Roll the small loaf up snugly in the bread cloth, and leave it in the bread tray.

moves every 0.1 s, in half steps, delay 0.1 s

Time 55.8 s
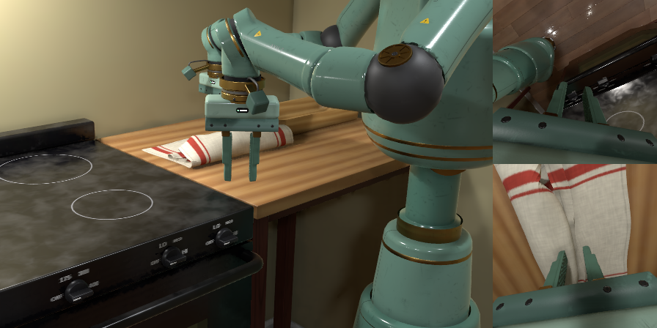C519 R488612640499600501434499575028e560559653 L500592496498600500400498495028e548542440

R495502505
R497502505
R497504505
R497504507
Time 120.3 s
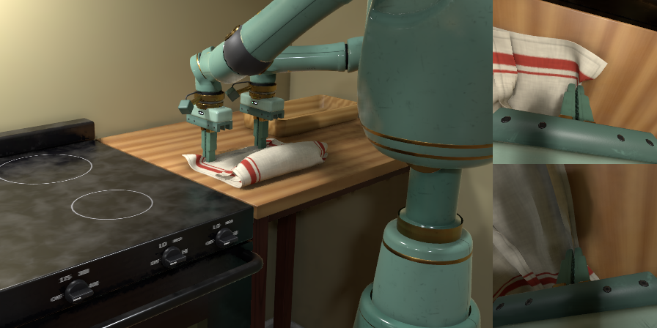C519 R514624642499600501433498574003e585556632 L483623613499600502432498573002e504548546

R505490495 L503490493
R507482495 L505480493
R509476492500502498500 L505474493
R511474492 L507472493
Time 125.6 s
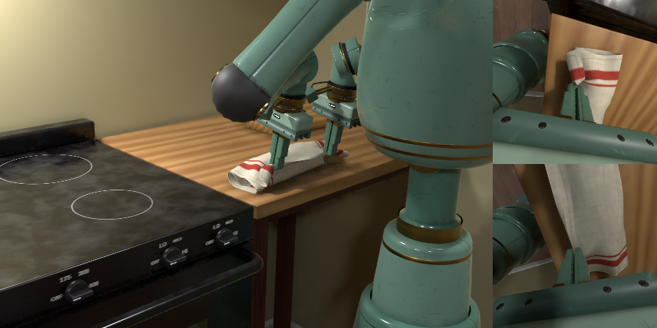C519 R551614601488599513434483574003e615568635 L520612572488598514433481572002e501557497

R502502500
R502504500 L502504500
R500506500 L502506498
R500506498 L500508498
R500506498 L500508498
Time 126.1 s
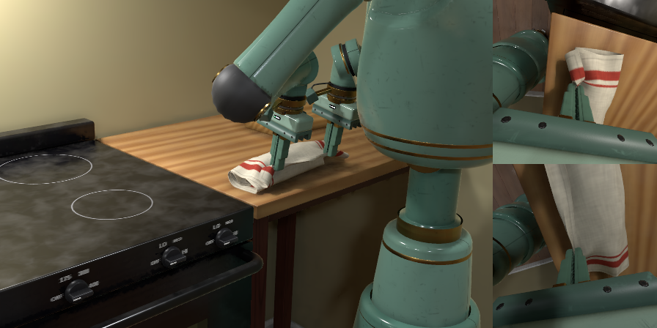C519 R551615601489599513434483574003e616568635 L520613572488598514433481572002e501557497

R500506498 L500508498
R500506498 L500508500
R502506498 L502508500
R502506498 L502508498
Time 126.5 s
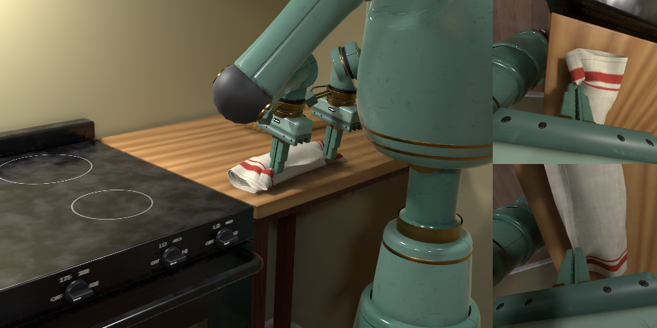C519 R551616601488599513434483574003e615568635 L520615572488598514433481572003e501558496

R502504500 L502508498
R502504500 L500508500
R500498500 L500498500
hold
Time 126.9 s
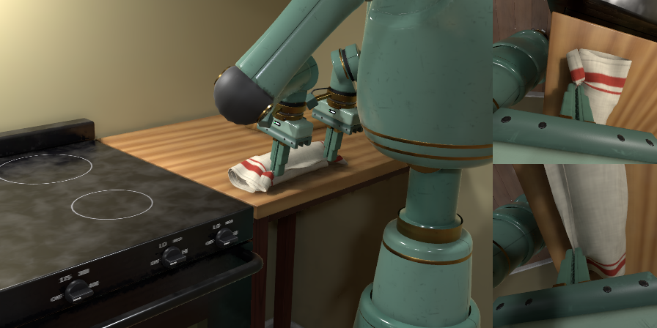C519 R551617600488599513434483574003e616569635 L520616572488598514433481572003e502558496

hold
L500500500
hold
hold
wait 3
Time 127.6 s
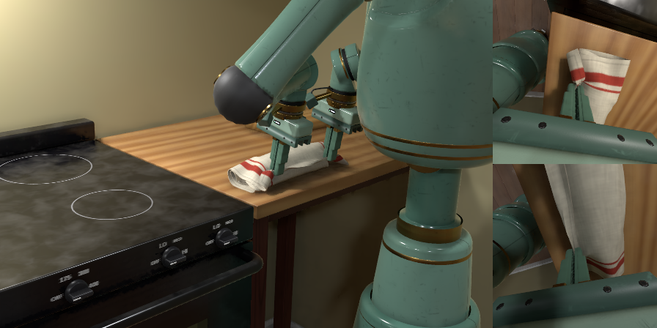C519 R551617600488599513434483574003e616569635 L520615572488598514433481572003e502558496

hold
R504500499502500500507 L502500498500500500514
R506500497502500500512 L503502495500500500513
R505502495500500500500 L505502495
R503504493500500500506 L505502495500500500505
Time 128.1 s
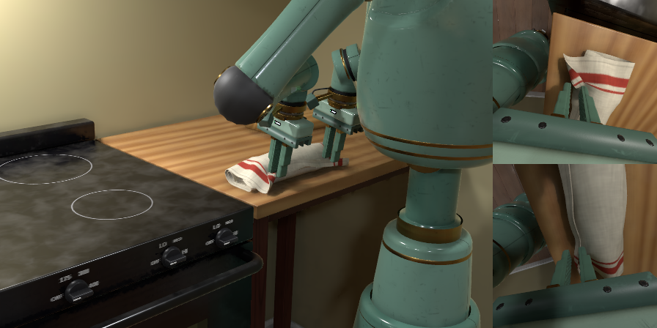C519 R551617600489598513434482573015e616569634 L521616571488598514433481572016e502558496

R505506495 L505504495
R505506495 L505506495
R506506497 L505506495
R504508497 L505508495
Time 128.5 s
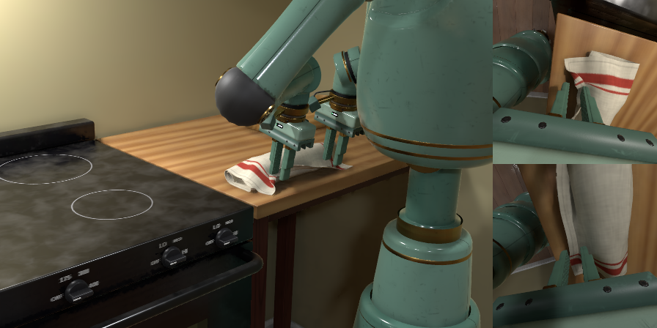C519 R552618599489598513434482573021e616569634 L522617570488598514433481572021e502558495

R504508497 L504508497
R504506497500500500505 L502506500500500500505
R504506497 L504504497
R501506496500500500497 L504504497500500500496
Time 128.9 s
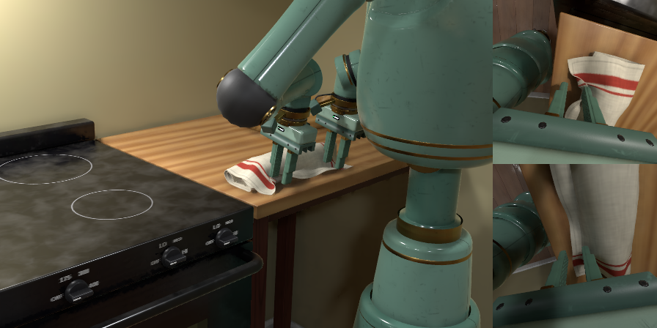C519 R553620598489598514434482573026e617569634 L522618570488598514433481572026e503559495

hold
hold
hold
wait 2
R502496500498500498500 L503500495497500496500
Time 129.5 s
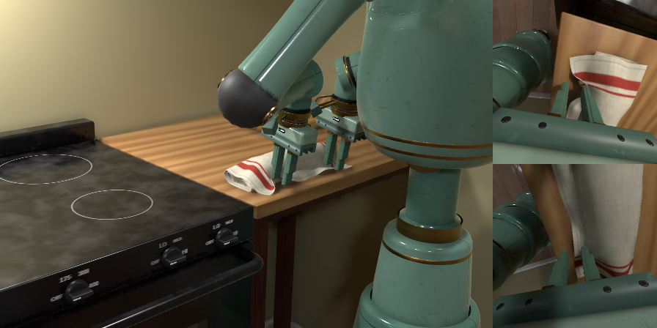C519 R553620598489598513434482573022e617570633 L523619570488598514433481572022e503559494

R504490497496500499500 L507500491495500495500
R504486497495500497500 L508498488493500493500
R504482497495500497506 L512494486488502490500
R500476498495500497500 L510494486488502490500
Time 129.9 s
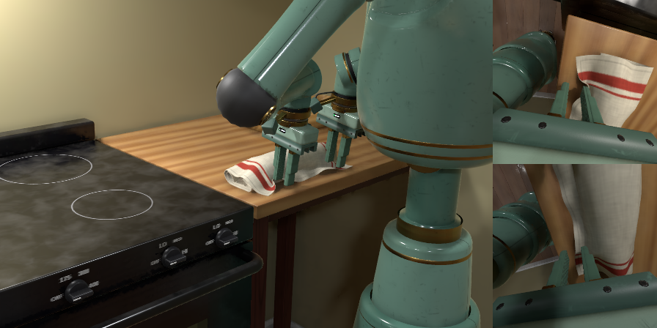C519 R554618598490599511434486574022e617569634 L524618568492599510433487573022e503558495

R500470498495500495503 L507492491490500492500
R497460496495500495500 L501484492493500493500
R496456499495500495503 L495476493
R492456501495500495500 L488464490497500496500
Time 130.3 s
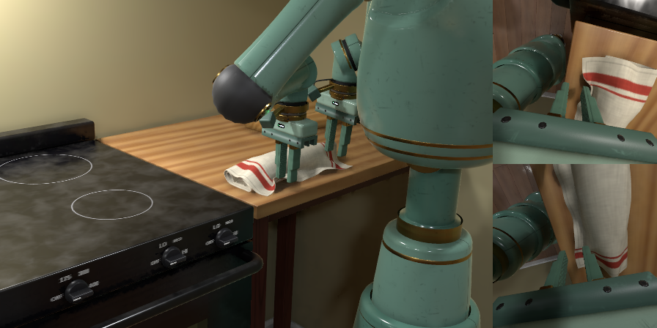C519 R553611597493600507434490574027e615569634 L525616566498600504433496574022e501557496

R490464502495500497516 L484456491
R488474500497500496500 L480454491498500498500
R484482501497500496512 L483458493
R476486500 L480464489
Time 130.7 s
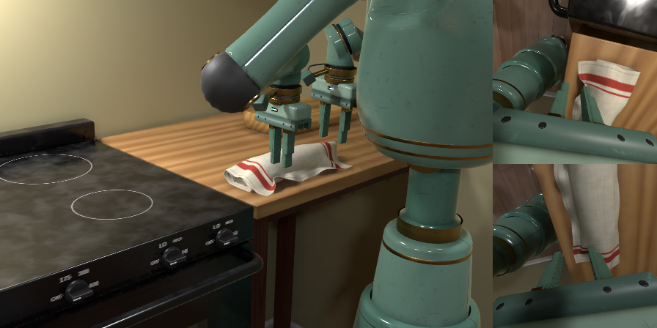C519 R551604597496600504433494574054e611567635 L521607564499600503433498574022e497553495

R467486500498500498513 L480468489
R464488500 L478470488498500500500
R462492504500500498512 L476472488
R464496502 L473476486
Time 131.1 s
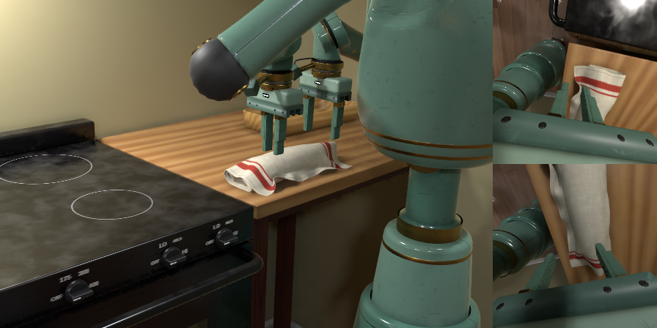C519 R544602597497600503433496575079e604565635 L517600561499600502433498574022e493548493

R465498500498500500505e477498484 L471476485
R465500498e479500481 L473476484
R467500496498500500504e479498481 L473476486
R469502495 L474480488
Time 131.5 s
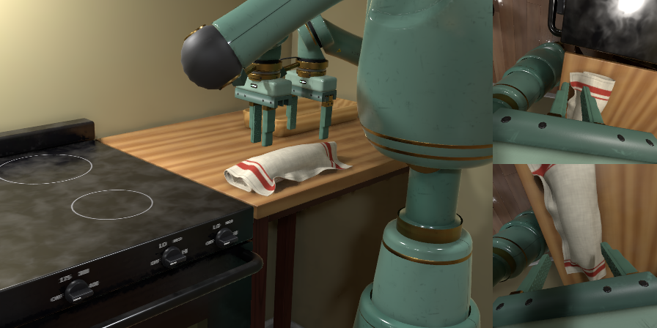C519 R537602598498600502433497575089e598564632 L511595558499600502433498574022e490543489

R468506493500500500505 L476484488
R470508493500500500500 L478486488
R475508494498500500504 L482488489
R481506497 L486492492
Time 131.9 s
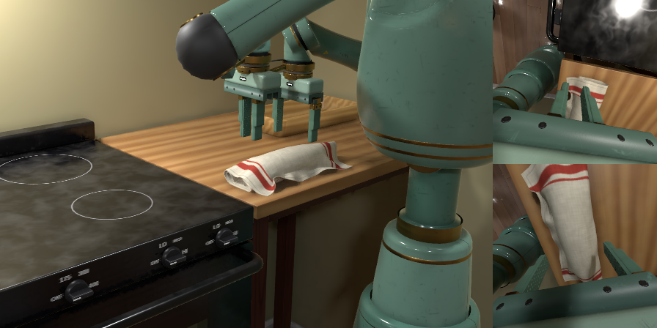C519 R530603596499600501433498575098e593563629 L506592556499600502433498574022e489538485

R487506498 L491494497
R496502499500500500500
R500500498 L500498498
hold
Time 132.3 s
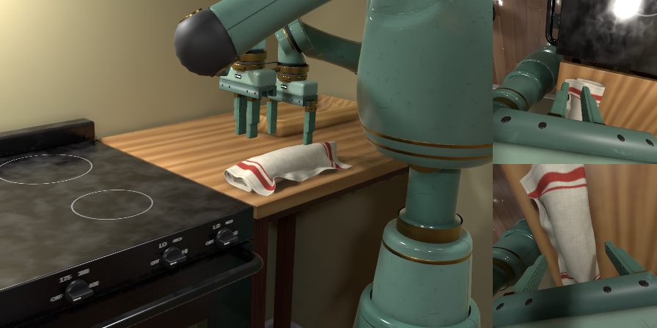C519 R528604596499600501433499575098e591563627 L504591555499600502433498574022e488537484

hold
R500506500500500500503
R500516502500500500497
R501526504500500500497
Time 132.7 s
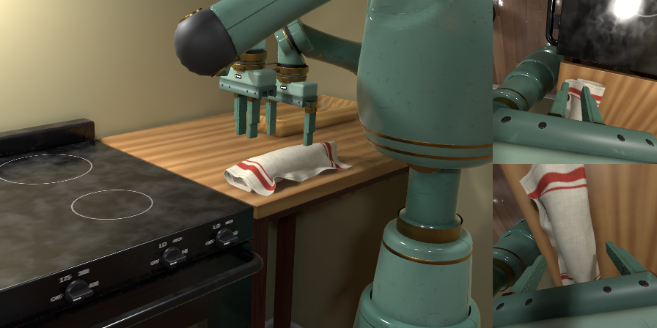C519 R527605596499600501433499575101e591563627 L504591555499600502433498574022e488537483

R501532504
R499534504500502500497
R498532502
R500528500
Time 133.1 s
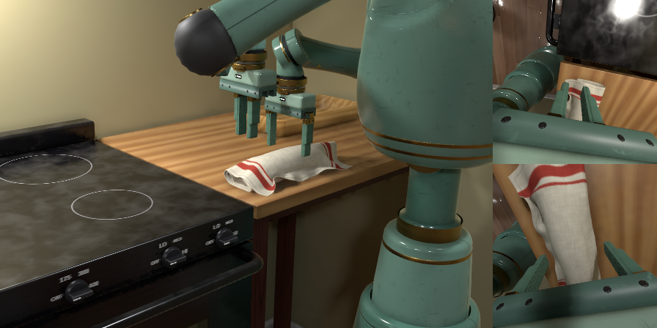C519 R527612597500600501434499575095e593564626 L504591555499600502433498574022e488537483

R502526498
R504524499
R504522499
R502520500500500502503
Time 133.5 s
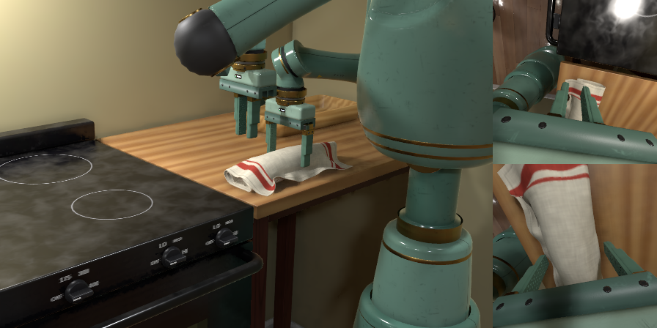C519 R528618597500600501434499575095e594565625 L504591555499600502433498574022e488537483

R500518500
R500514500500500500497
R500508500
hold
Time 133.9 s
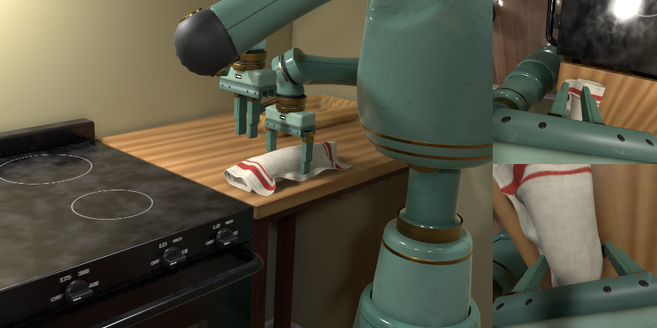C519 R528622596499600501434499575095e594565624 L504591555499600502433498574022e488537483

hold
R500500500500500500497
hold
R500500500500500500497
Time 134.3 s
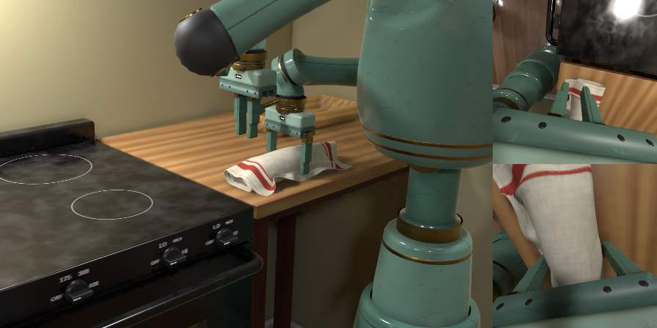C519 R528622597499600501434499575092e594565624 L504591555499600502433498574022e488537483

hold
R502498500500500500497
hold
R500500500500500500497
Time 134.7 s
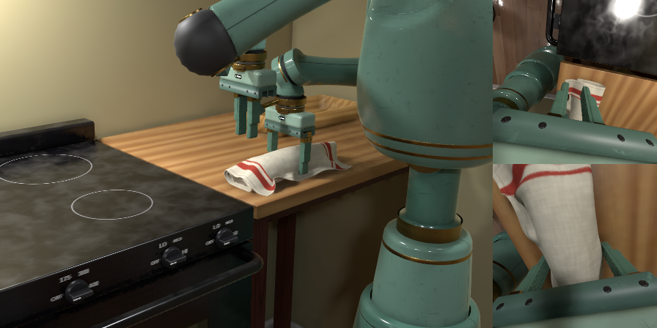C519 R528622596499600501434499575086e594565624 L504591555499600502433498574022e488537483

hold
R500500500500500500497
hold
R500500502500500500497
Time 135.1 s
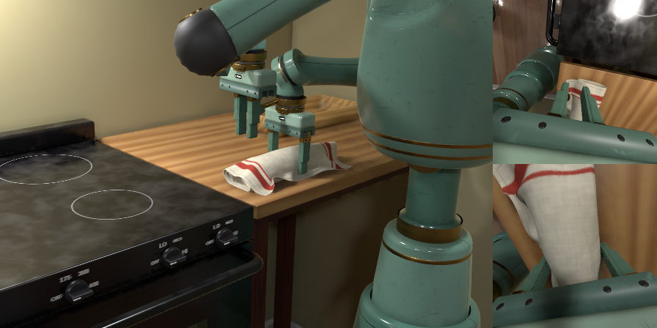C519 R527622596500600501434499575080e594565624 L504591555499600502433498574022e488537483

hold
R500498500500500500497
hold
hold
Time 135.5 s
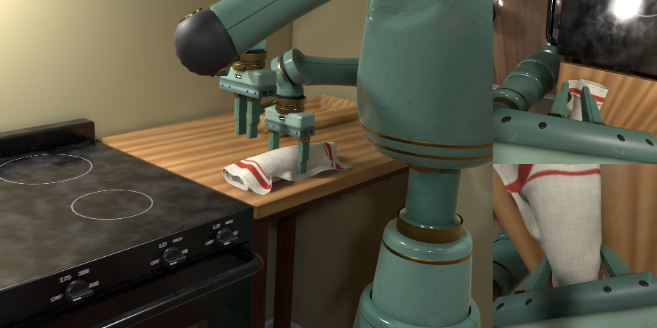C519 R527622597500600500434500575076e594565624 L504591555499600502433498574022e488537483

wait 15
R500496500
R500492500
R500486500
R500482502
R503478504502500502500
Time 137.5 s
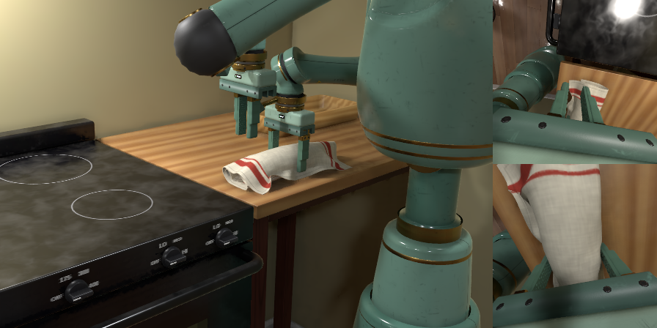C519 R527620597500600500434499575076e594565624 L504591555499600502433498574022e488537483

R503472506
R501466508
R500462510500498500500
R500464512502498502500
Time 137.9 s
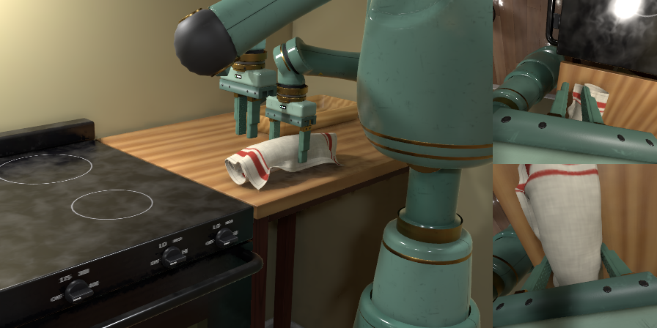C519 R528615598499600501434498575076e594564626 L504591555499600502433498574022e488537483

R500470514
R500472522502500502500
R501470530502500502500e503496516
R503472542502500502500e508494521
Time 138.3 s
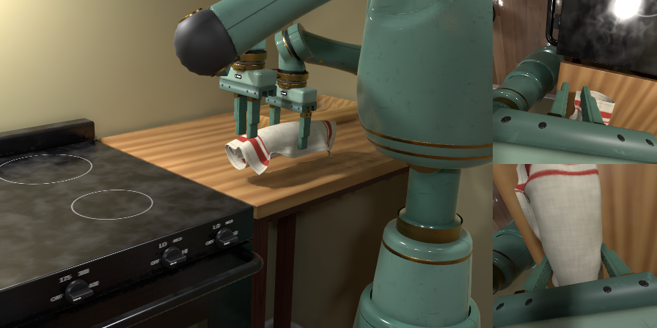C519 R527608601497600503433496574076e594563629 L504591555499600502433498574022e488537483

R503476552504500501500
R504476560
R505480564502498502500
R506482568503498504500
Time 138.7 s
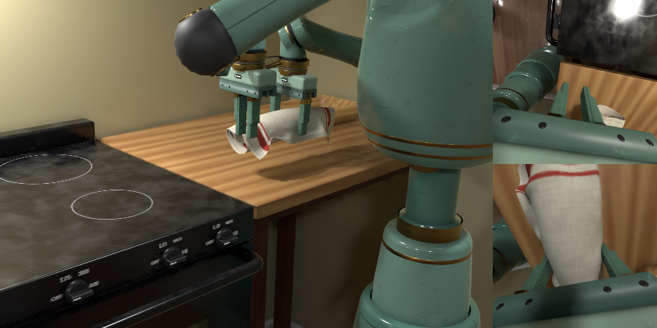C519 R528603612496600505433494574076e596561635 L504591555499600502433498574022e488537483

R506484572505500503500
R507484576
R507486576502500502500
R509492576505500503500e525494526
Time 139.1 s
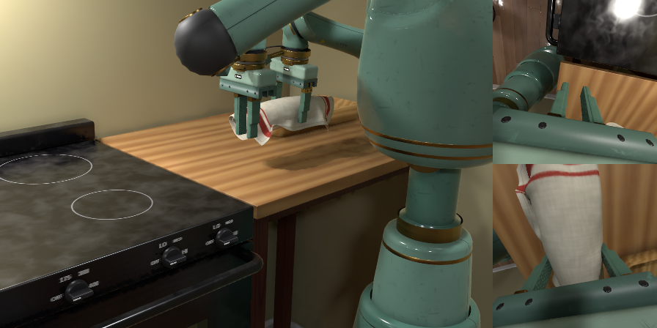C519 R529599627494600507433491574076e600558643 L504591555499600502433498574022e488537483

R509496578e526496522
R512498579502500502500
R514498583502500502500
R515498585505500503500
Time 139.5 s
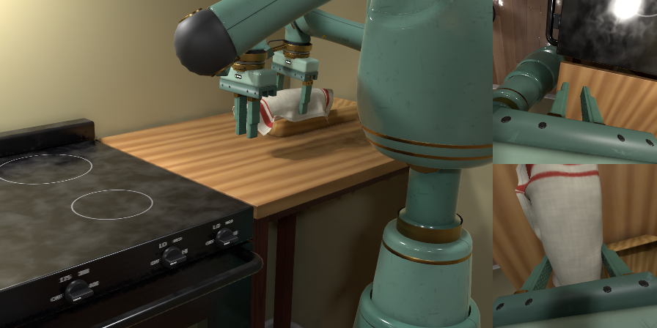C519 R531598644492599509433488573076e606557649 L504591555499600502433498574022e488537483

R515494589505500503500
R516494591
R515496589503498504500
R517496584505498503500
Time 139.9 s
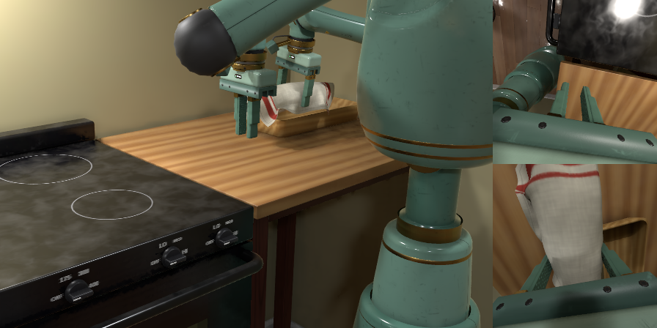C519 R534598663491599511433486573076e611553655 L504591555499600502433498574022e488537483

R518494582505500503500
R518496578
R517496572502500502500
R513496565502500502500
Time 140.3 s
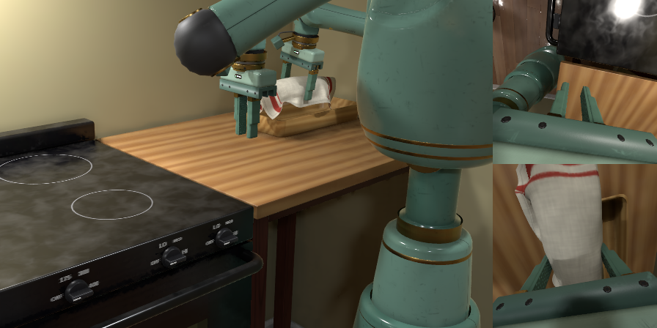C519 R538597680489599513433483572076e615550659 L504591555499600502433498574022e488537483

R508496557503500504500
R508500549
R510500545504500501500
R509502543504500501500
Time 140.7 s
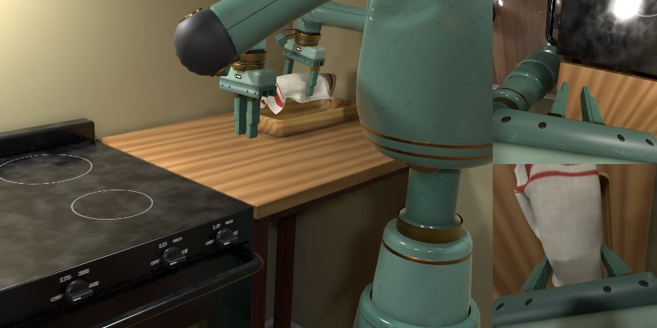C519 R540597693487598514433481572076e615547662 L504591555499600502433498574022e488537483

R509504541
R507506539503500504500
R504504538
R506504534
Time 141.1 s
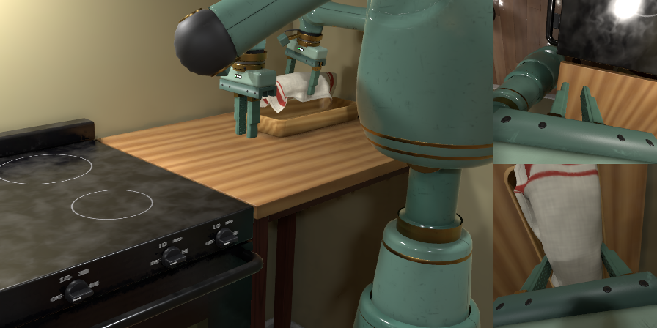C519 R541598702486598516433479571076e615545663 L504591555499600502433498574022e488537483

R505502528
R503502520502502502500
R502500512
R503498506
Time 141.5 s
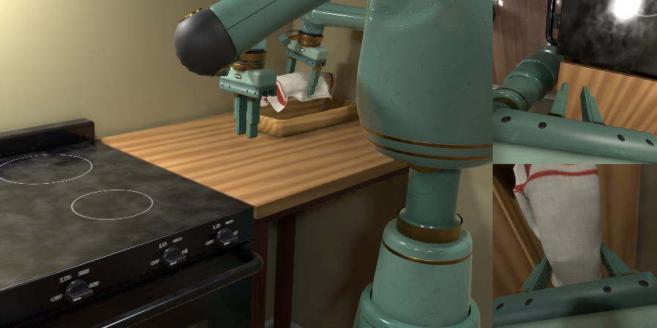C519 R542599708485598516434478571076e614544663 L504591555499600502433498574022e488537483

hold
hold
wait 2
R500502500502498502500
R498506500
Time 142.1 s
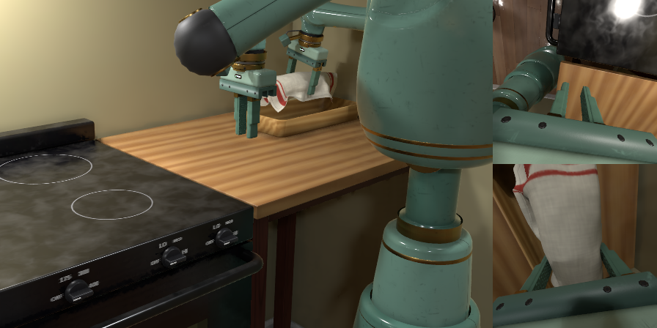C519 R542599709485597517434478572076e614544664 L504591555499600502433498574022e488537483

R498512498505498505500
R494516499509498507500
R496520501510496508500
R496522501510496508500
